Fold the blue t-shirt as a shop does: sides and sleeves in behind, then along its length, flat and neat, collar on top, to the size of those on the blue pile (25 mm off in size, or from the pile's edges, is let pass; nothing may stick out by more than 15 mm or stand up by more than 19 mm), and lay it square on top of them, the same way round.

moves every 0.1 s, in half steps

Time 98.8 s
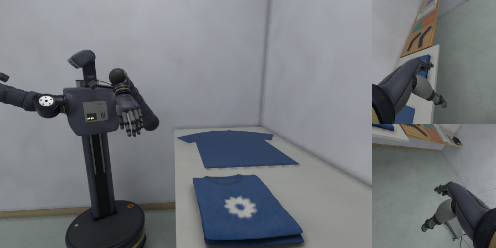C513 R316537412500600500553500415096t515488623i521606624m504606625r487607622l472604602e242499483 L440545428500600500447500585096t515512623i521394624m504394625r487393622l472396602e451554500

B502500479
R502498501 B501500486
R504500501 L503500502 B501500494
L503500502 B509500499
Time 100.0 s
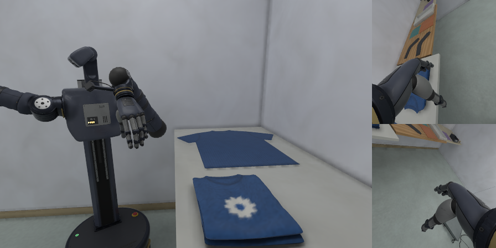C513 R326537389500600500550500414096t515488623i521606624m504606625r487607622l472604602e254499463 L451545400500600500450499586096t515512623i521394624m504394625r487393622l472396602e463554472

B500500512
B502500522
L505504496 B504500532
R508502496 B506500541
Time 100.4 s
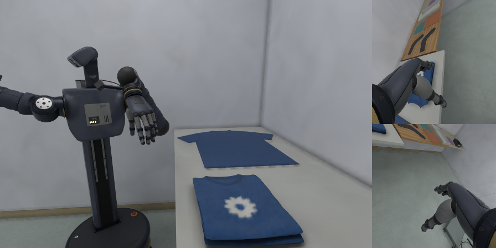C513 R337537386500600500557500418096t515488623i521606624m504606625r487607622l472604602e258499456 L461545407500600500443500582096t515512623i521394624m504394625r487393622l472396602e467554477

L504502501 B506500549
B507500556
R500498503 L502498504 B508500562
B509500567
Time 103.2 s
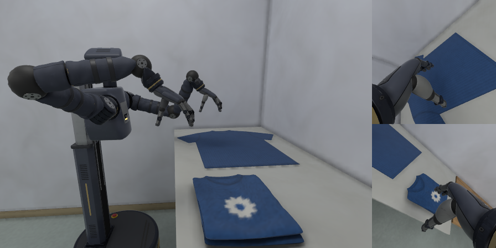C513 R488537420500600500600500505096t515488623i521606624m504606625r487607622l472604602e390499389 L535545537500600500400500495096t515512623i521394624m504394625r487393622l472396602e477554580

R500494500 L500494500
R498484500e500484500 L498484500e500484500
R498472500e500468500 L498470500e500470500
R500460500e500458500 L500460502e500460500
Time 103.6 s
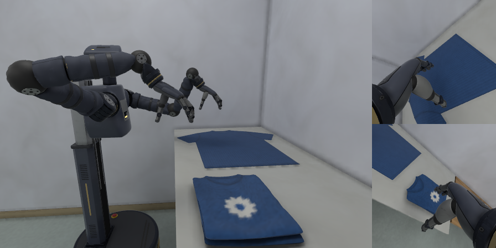C513 R488532420500600500600500505096t515488623i521606624m504606625r487607622l472604602e390496389 L534540536500600500400500495096t515512623i521394624m504394625r487393622l472396602e477551580

R500452502e502458500 L500452502e502454498
R500448502e502458500 L500450500e502452498
R500452500e502458500 L500452500e502454498
R500458498e500460500 L500458500e500458500
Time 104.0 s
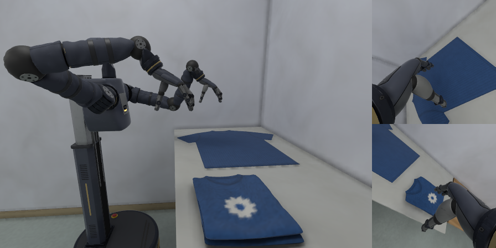C513 R488522420500600500600500505096t515488623i521606624m504606625r487607622l472604602e390487389 L535530536500600500400500495096t515512623i521394624m504394625r487393622l472396602e477541579

R500460500e500460500 L500460500e500460500
R500458500e500460500 L500460500e500460500
R500460500e500460500 L500462500e500462500
R500460500e500460500 L500460500e500462500
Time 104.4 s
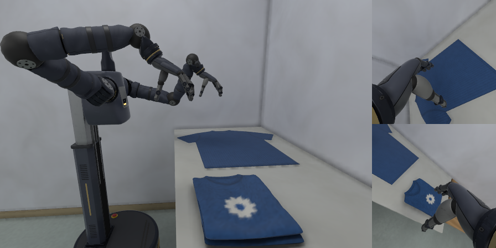C513 R488513420500600500600500505096t515488623i521606624m504606625r487607622l472604602e390478389 L535521536500600500400500495096t515512623i521394624m504394625r487393622l472396602e477532579

R500460502e500460500 L500460500e500460500
R500460500e500460500 L500458502e500460502
R500462500e500460500 L498462502e500462502
R500462500e500462500 L498464500e500464500
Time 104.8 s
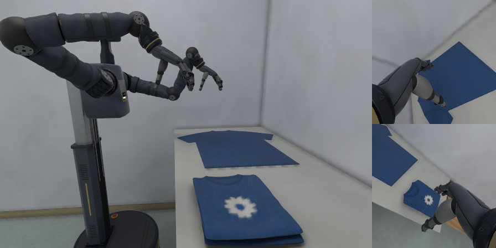C513 R488504420500600500600500505096t515488623i521606624m504606625r487607622l472604602e390469389 L534513536500600500400500495096t515512623i521394624m504394625r487393622l472396602e477523579

R500462502e500462500 L500464500e500464500
R500462500e500462500 L500462500e500462500
R500462500e500462500 L500460500e500460500
R498468500e498464500 L500466500e498466502
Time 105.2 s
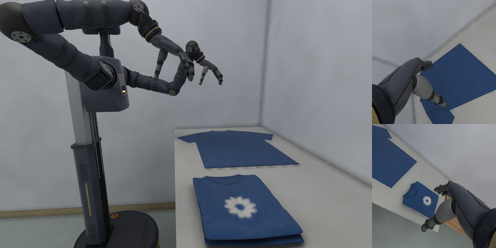C513 R488496420500600500600500505096t515488623i521606624m504606625r487607622l472604602e390461389 L535504536500600500400500495096t515512623i521394624m504394625r487393622l472396602e477515579

R498478502e498466498 L500478502e496474503
R500490502e498480500 L500490502
Re500496500
R500500500
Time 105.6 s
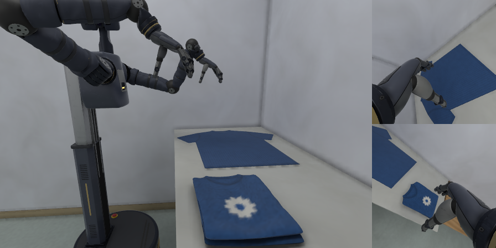C513 R488495420500600500600500505096t515488623i521606624m504606625r487607622l472604602e390457389 L534503537500600500400500495096t515512623i521394624m504394625r487393622l472396602e477512580

hold
hold
hold
E512502
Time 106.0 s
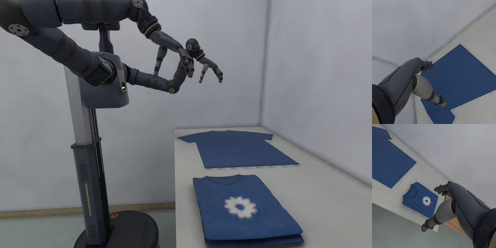C513 R488494420500600500600500505096t515488623i521606624m504606625r487607622l472604602e390457389 L535503537500600500400500495096t515512623i521394624m504394625r487393622l472396602e477512580

L500500500 E535506
E566511
E597516
E624520
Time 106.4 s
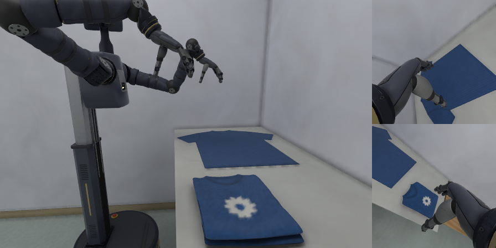C513 R488495420500600500600500505096t515488623i521606624m504606625r487607622l472604602e390457389 L535503536500600500400500495096t515512623i521394624m504394625r487393622l472396602e477512580

E644524
E656526
E659527
E653526
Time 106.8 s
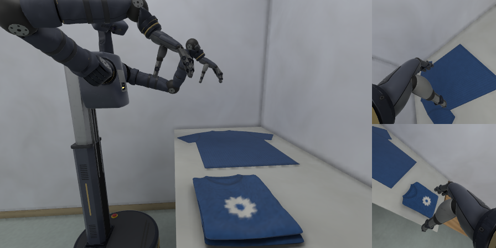C513 R488494420500600500600500505096t515488623i521606624m504606625r487607622l472604602e390457389 L535503536500600500400500495096t515512623i521394624m504394625r487393622l472396602e477512580

E638523
E615519
E585514
E552508
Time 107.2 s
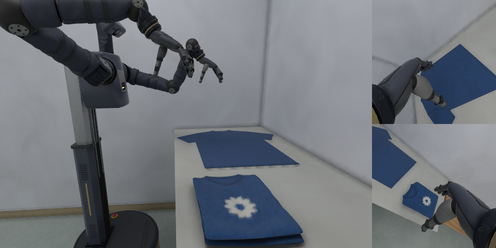C513 R488494420500600500600500505096t515488623i521606624m504606625r487607622l472604602e390457389 L535503536500600500400500495096t515512623i521394624m504394625r487393622l472396602e477512580

hold
hold
hold
hold
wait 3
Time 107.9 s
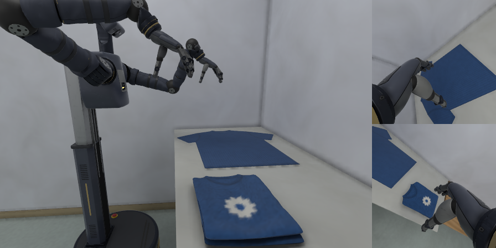C513 R488494420500600500600500505096t515488623i521606624m504606625r487607622l472604602e390457389 L535503536500600500400500495096t515512623i521394624m504394625r487393622l472396602e477512580

Re509520491
Re515546479
Re523556477
Re525556480
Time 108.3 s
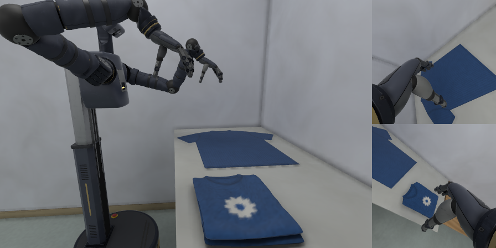C513 R488494420500600500600500505096t515488623i521606624m504606625r487607622l472604602e393465386 L535503536500600500400500495096t515512623i521394624m504394625r487393622l472396602e477512580

R504504504t500506501i500494501m500493500r500493500l500495503e531556482 L498504506t500494501i500506501m500507500r500507500l500505503
R511514519t500512501i500488501m500488500r500488500l500491505e541548486 L489514519500498500500t500489501i500512501m500512500r500512500l500509505e496506532
R520524533t500512501i500486501m500488500r500488500l501491504 L482524531500494500500t500488501i500514501m500512500r500512500l500509504e493508552
R526530542t500512500i500489500m500488500r500488500l501490504 L479530541500492500500t500488500i500511500m500512500r500512500l501510504e488512557
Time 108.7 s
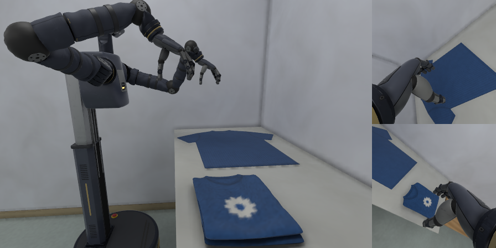C513 R490497423500600500600500505080t515499624i521593626m504595625r488595622l472596607e401475382 L532505540500600500400500493081t515501624i521407626m504405625r488405622l472404607e476513586

R527536544t500503500i500499500m500499500r500494500l500495502 L479532543500492500500t500497500i500501500m500501500r500506500l501505502e484516557
R527542544t500514500i500494500m500496500r500494500l500495502e594610504 L477536543500494500500t500486500i500506500m500504500r500506500l500505502e482512565
R529546544t500505500i500496500m500495500r500496500l500496501 L475540545500492502500t500495500i500504500m500505500r500504500l500504501e477508575
R533548548m500495500 L473544548500490502500m500505500e471506578
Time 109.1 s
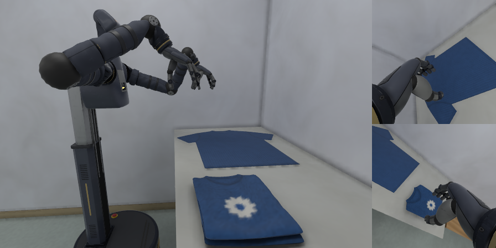C513 R496506433500600500600500505062t515511625i521586626m504588625r488587622l472588609e419495383 L528513549500600500401500487062t515490625i521414626m504412625r488413622l472412609e472516600

R533552554t500502500i500499500m500499500 L473546552500490500500t500498500i500501500m500501500r500502500e467502578
R531554556t501516499i500492500m500497500 L471552554500490500500t501483498i500508499m500503499e461500582
R533558554t500502500i500499500m500499500 L469556554500490502500t500498500i500501500m500501500e457498580
R535564552t500494500m500498500 L469558552498490502500t499506500m500501500e454506569
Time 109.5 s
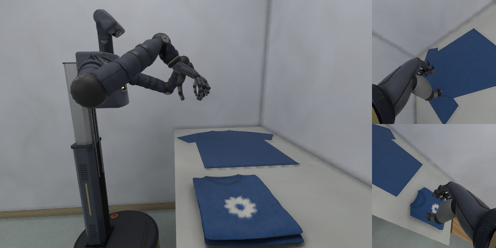C513 R503516443500600500600500505050t516518624i521581626m504585625r488585622l472587609e433507389 L522523559501600501402501480049t516481624i521419625m504415625r488415622l473413609e464516617

R535568552 L469562550498490500500
R535572552 L469566552500488500500t500505500m500501500
R533574550 L471566552500488500500
R531574548 L471568550500488502500
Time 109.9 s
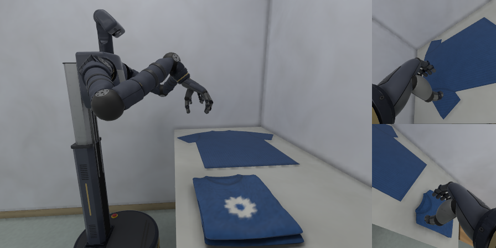C513 R511531454500600500600500505060t515509624i521584626m504584625r488585622l472587609e441518396 L516537570501600500404500472060t515490624i521416626m504415625r488415622l473413609e452522629

R531576548 L471570548500488502500
R531578546 L471572546500488500500
R529580542 L471572544502488500500e444512535
R528578538500498498500 L471572542502486500500
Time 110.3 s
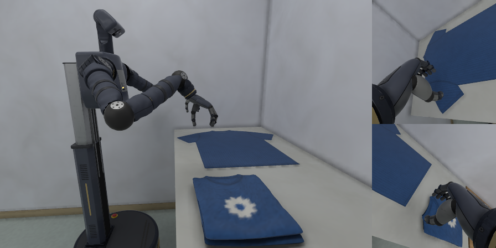C513 R518548464500600500600500505060t515509624i521584626m504584625r488585622l472587609e445528404 L510552581500600500407500464060t515491624i521416626m504416625r488415622l473413609e440526637

R526578536 L473572540500488500500
R524578534 L476572537500488500500
R522576531 L478570535500488500500e453520513
R522574527 L478570533500488500500
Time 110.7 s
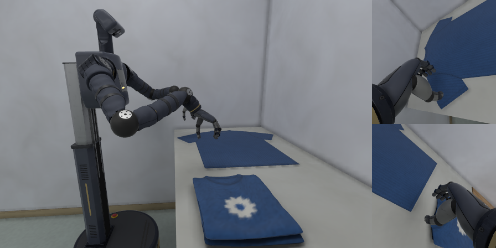C513 R524567473500600500600500506060t515509624i521584626m504584625r488585622l472587609e447536412 L504570590500600500411500454060t515491624i521416626m504416625r488415622l473413609e429530641

R520572525 L478568529500490500500
R519568523 L480564525500492500500
R515568519 L483562523500492500500
R513564517 L485560519500492500500
